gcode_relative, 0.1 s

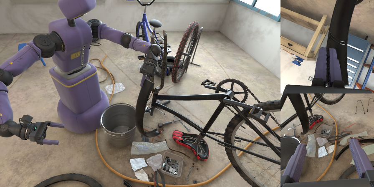R 473 -370 590, 72 64 -26, 67 -75 0, 68. L 609 20 678, 21 -75 -63, 80 50 -33, 3. Camera 941 -456 1158, -43 59 -68, 79 61 3

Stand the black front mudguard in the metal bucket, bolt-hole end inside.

T2 G91 G1 X0.1 Y2.1 Z0.7 A0.0 B0.0 C0.0 S0.5
